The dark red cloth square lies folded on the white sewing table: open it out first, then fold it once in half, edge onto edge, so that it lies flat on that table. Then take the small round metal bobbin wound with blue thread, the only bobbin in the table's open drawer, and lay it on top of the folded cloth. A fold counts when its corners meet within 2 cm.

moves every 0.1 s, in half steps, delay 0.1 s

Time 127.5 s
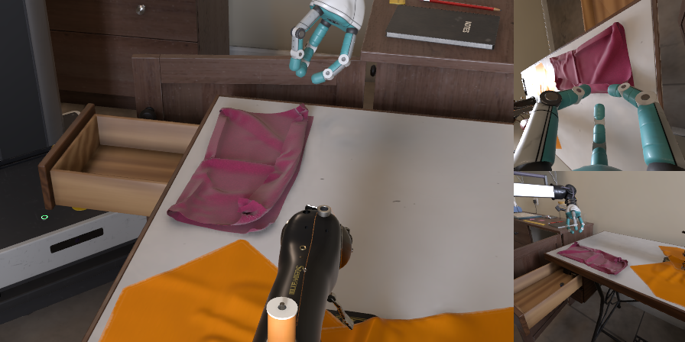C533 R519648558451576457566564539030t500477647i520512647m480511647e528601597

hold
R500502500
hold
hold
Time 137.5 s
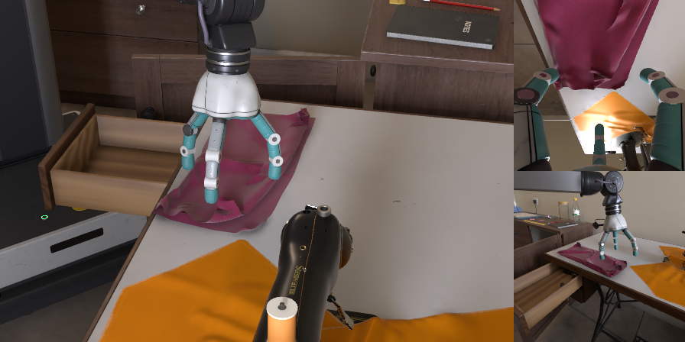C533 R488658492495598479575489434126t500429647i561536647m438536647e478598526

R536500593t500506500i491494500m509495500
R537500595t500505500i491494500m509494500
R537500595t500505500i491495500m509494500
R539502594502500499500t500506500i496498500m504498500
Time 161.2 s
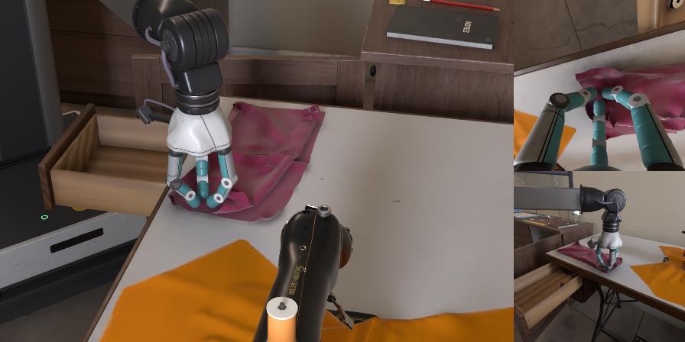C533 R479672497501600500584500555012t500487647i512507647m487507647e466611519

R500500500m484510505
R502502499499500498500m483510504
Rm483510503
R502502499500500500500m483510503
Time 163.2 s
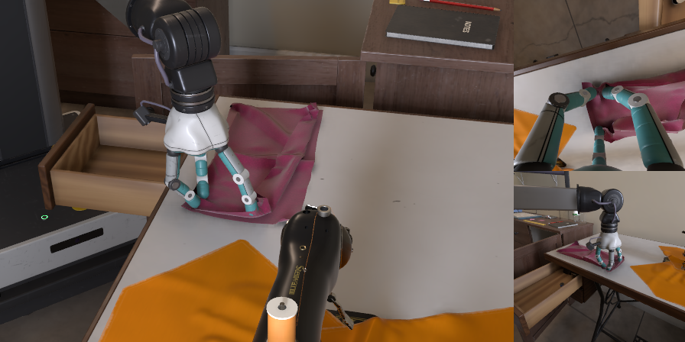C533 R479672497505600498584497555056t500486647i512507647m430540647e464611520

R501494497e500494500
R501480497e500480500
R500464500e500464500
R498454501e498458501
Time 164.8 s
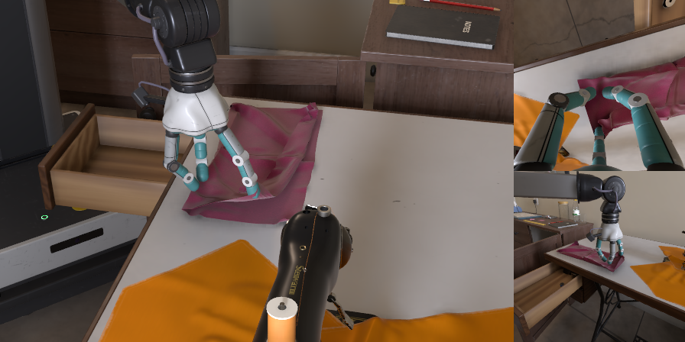C533 R479663497505600498584497555058t500486647i513507647m429541647e464601520

hold
hold
hold
R503500501500502500500i499500500m502499500
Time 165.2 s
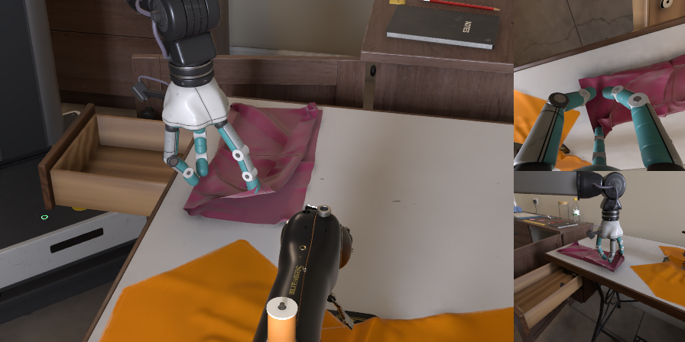C533 R479662497505600498584497555058t500486647i513507647m429541647e464601520

R506500500500504500500m505497500
R511500500501506502500m508496500
R513500499501506502500m509495500
R514500498500508500500m509495500
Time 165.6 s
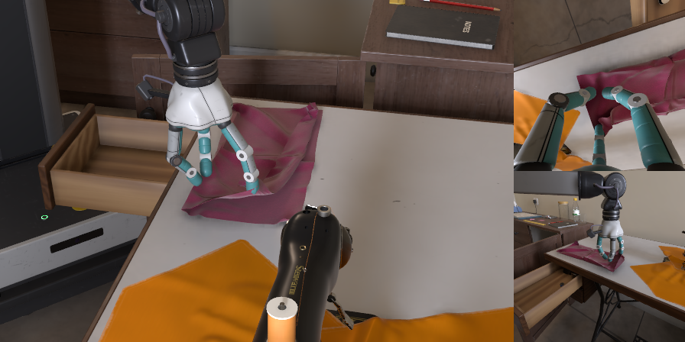C533 R481662497504600498586498551051t500486647i512507647m438536647e467601519

R514498498500508500500m509495500
R515500500501508502500m509495500
R515500500501508502500m509495500
R514500498500508500500m509495500
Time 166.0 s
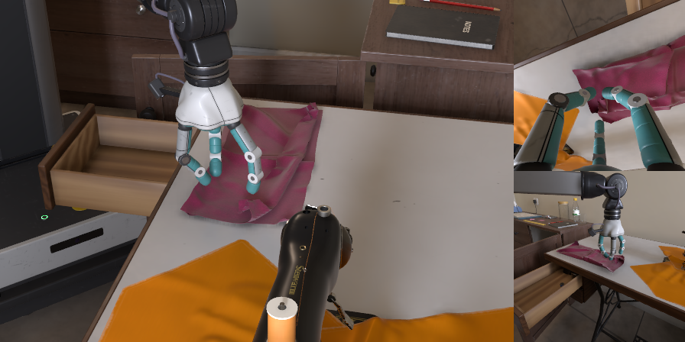C533 R484662497503600498589498546042t500486647i512507647m449530647e470601519

R513498499500508500500m509495500
R513498499501508502500m509495500
R513500499501506502500m509494500
R510500498500506500500m510494500
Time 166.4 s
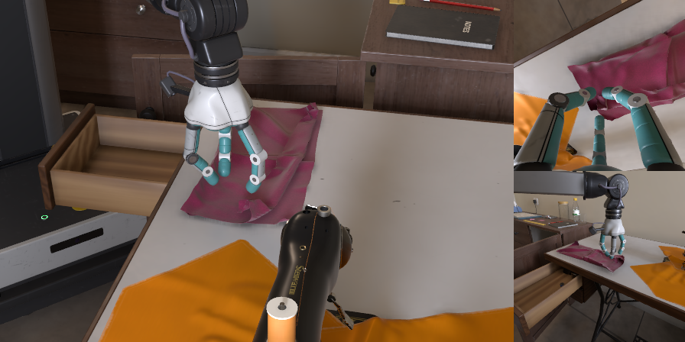C533 R487662496502600498591499541034t500486647i512507647m459524647e473600518

R506500500m510494500
R504500500500502500500m510494500
Rm510494500
Rm510494500
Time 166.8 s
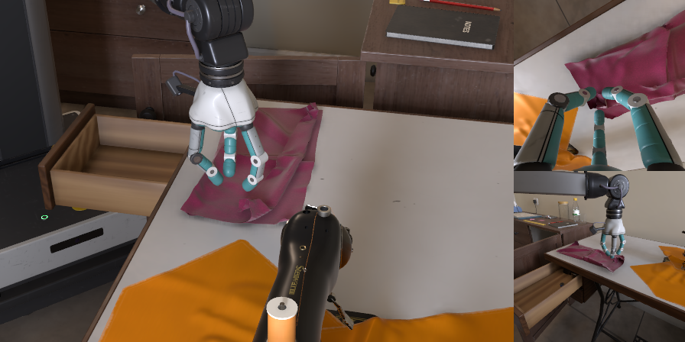C533 R488662496502600498592499539025t500486647i512507647m471517647e474600518

Rm510494500
Rm511494500
Rm511494499
Rt500501499i499500499m501500499
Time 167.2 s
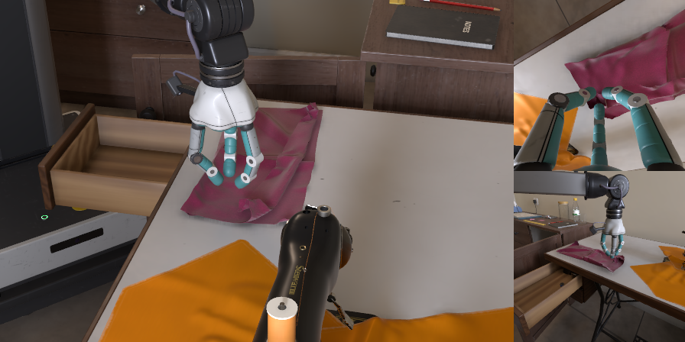C533 R488662496502600498592499539017t500486647i512507647m482510647e474600518

R507500497500494500500t500500499i501500499m498501499
R515500494497488499500t500497500i503502500m498501500
R524500490495484498500t500495500i505503500
R526500489495482498500
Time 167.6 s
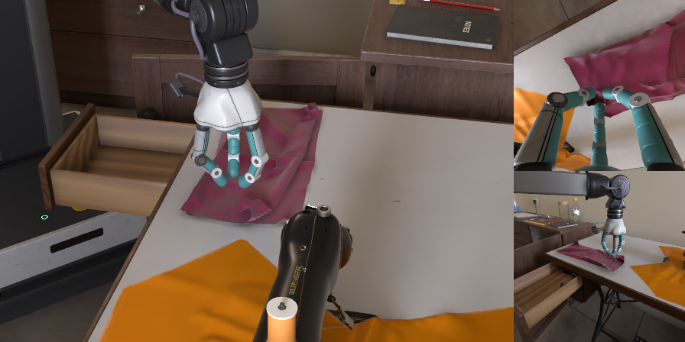C533 R491662495503600496589499546019t500483647i514508646m483510647e477600518

R522500491496482500500t500497500i503502500
R516500491496486500500
R509498496
hold
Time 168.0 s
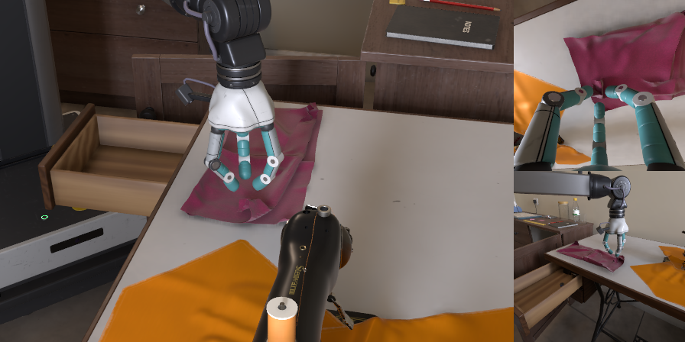C533 R495662493504600494584500554023t500480647i517510646m483510647e480600518

hold
hold
R500504500
R500516500e499516498
R500526500e499526498
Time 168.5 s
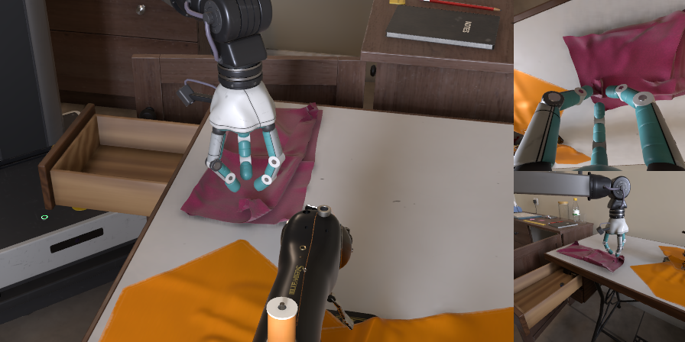C533 R495663493504600494584500554023t500480647i517510646m483510647e480602518

R499528498e499528498
R500516500e499516498
hold
hold
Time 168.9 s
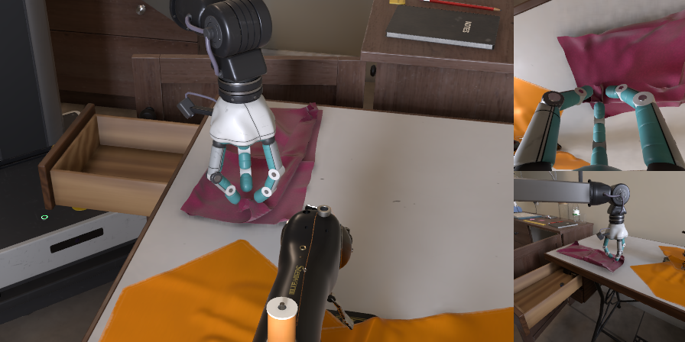C533 R495667493504600494584500554023t500480647i517510646m483510647e480606518

hold
hold
R498500496
R498500494
hold
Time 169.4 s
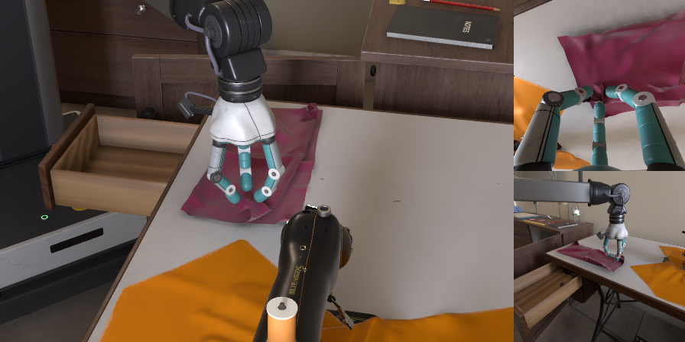C533 R495667493504600494584500554023t500480647i517510646m483510647e479606517

hold
hold
R498504501
R498514501e500514500
R500524500e500524500
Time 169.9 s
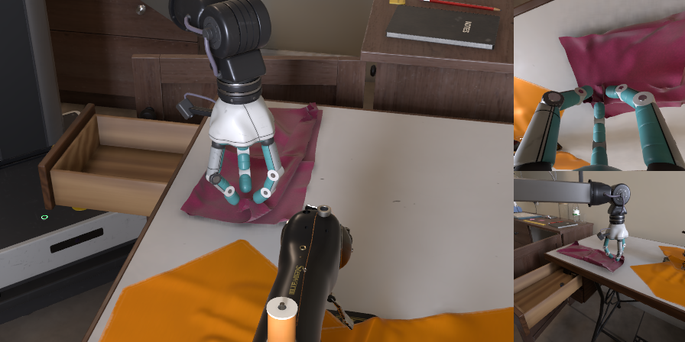C533 R495668493504600494584500554023t500480647i517510646m483510647e479606517

R502524499e502524499
hold
hold
hold
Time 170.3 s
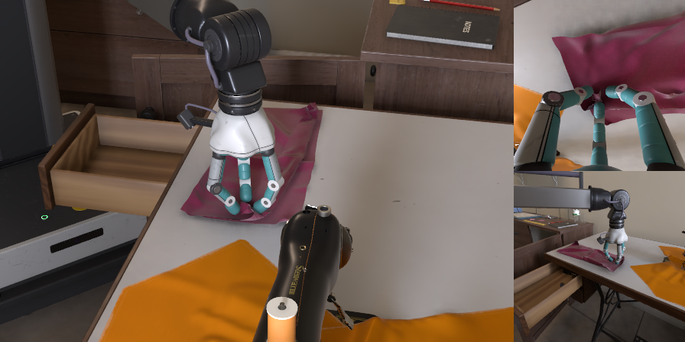C533 R495671493504600494584500554023t500480647i517510646m483510647e479610517

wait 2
Rt500504500i497498500m504498500
Rt500505500i496498500m505497500
Rt500505500i496498500m505497500
Rt500505500i496498500m505497500
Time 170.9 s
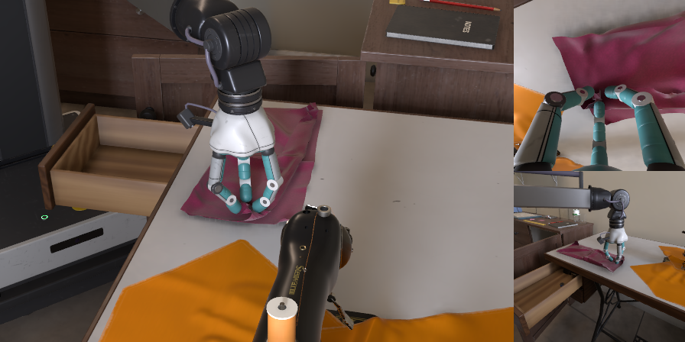C533 R495671493504600494584500554018t500483647i515509646m485508647e479610517

Rt500505500i496498500m505497500
Rt500505500i496497500m505497500
Rt500505500i496497500m505497499
Rt500505500i496497500m505497499
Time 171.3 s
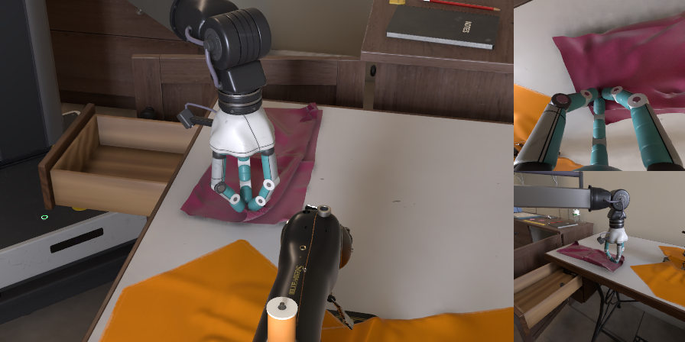C533 R495671493504600494584500554005t500490647i510506647m492505647e479610517

Rt500505500i496497500m505497500
Rt500506499i495497500m506496499
Rt500507499i494497500m507495499
Rt500503499i493496499m503497498
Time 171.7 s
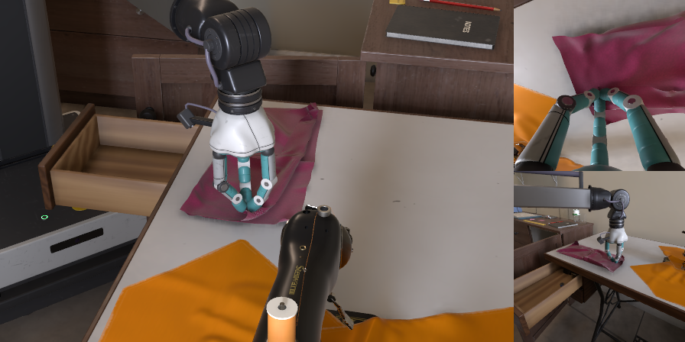C533 R495671493504600494584500554001t500492648i507504648m493505649e479610517

Rt500506497i494497497m507495496
Rt500509496i492495495m511493494
R500494500e500494500
R500480500e500480500
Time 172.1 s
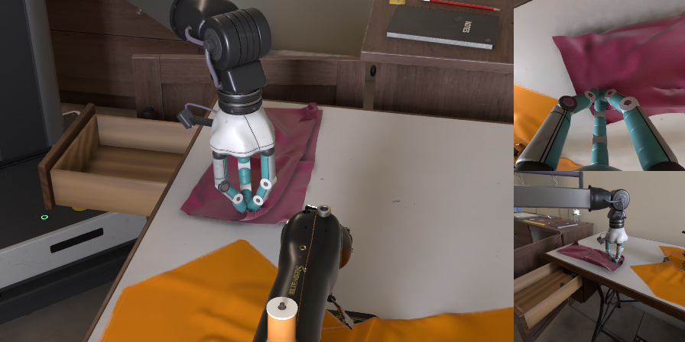C533 R495671493504600494584500554000t500493649i505503648m494505649e479610517

R498468501i493496496e500468500
R498466501e500466500
R500478500e499478498
hold
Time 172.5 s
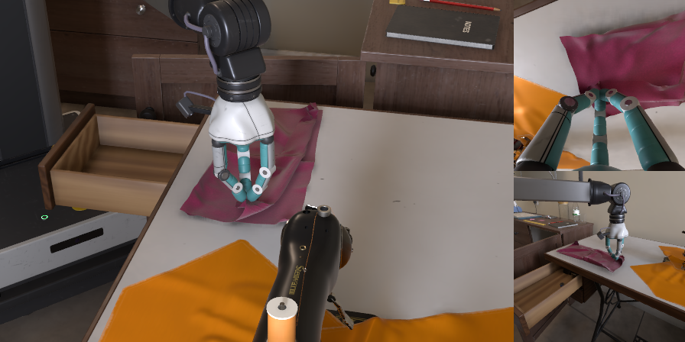C533 R495666493504600494584500554000t500493649i505503648m493505650e479604517

hold
hold
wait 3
R501500497
R511498491494500496500
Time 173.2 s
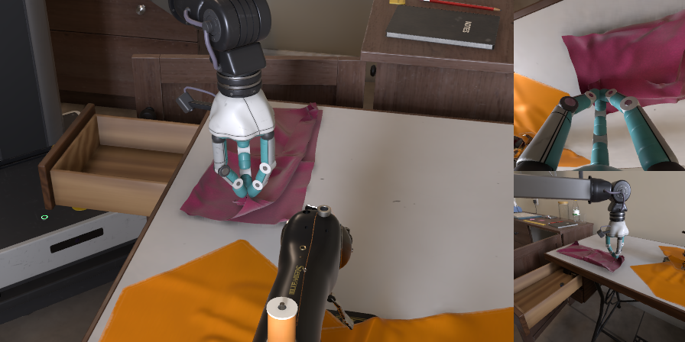C533 R495665493504600494584500554000t500493649i505503648m494506650e479603517

R525496483488500492500
R534494477485500489500
R537492474482500488500
R536490477482500488500
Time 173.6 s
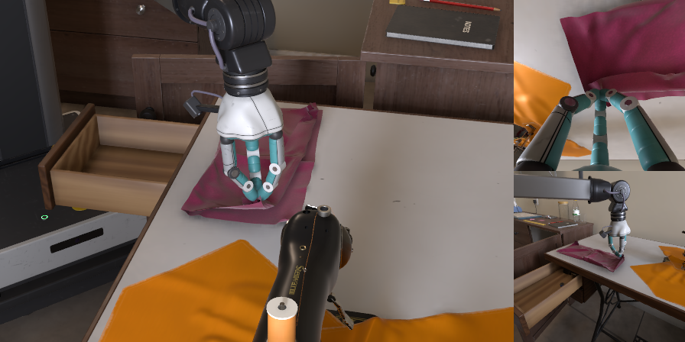C533 R500664488510598485584500554000t500493649i505503648m494506650e481603518

R529492482485500491500
R517494489493500494500
hold
hold
